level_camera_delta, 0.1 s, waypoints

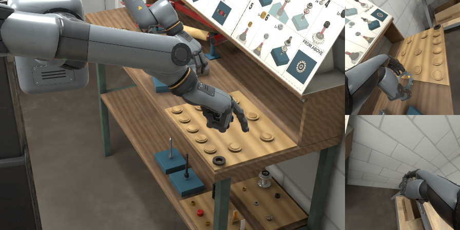R 98 731 1027, 9 100 -1, 99 -9 -12, 0, tips 35 77 95, 30 110 121, 6 40 65, -13 38 60. L 58 972 1727, 0 100 0, -90 0 43, 54, tips 17 -11 124, 27 -81 125, 6 -81 125, -13 -41 59. Base. Camera 1094, 0 56 83, 100 0 0

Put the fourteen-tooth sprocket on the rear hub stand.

R500500500t500500500i500499500m500500500r500500500 L494491507500507500486t500494500i500502500m500503500r500500500 B500500500
